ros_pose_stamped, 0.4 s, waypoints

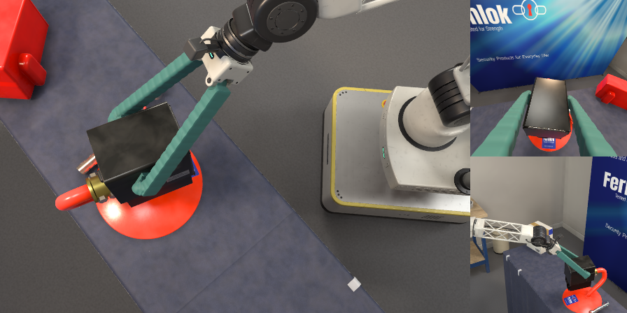R 900 352 1143, 60 38 -70, 47 -88 -7, 128. Camera 686 576 1935, 2 -28 -96, -100 -8 0
pose: {position: {x: 0.9004, y: 0.3517, z: 1.1426}, orientation: {x: -0.899, y: -0.211, z: -0.364, w: 0.126}}
gripper: {position: 0.1279}

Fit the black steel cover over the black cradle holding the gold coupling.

pose: {position: {x: 0.8995, y: 0.3540, z: 1.1232}, orientation: {x: -0.903, y: -0.213, z: -0.352, w: 0.122}}
gripper: {position: 0.0999}
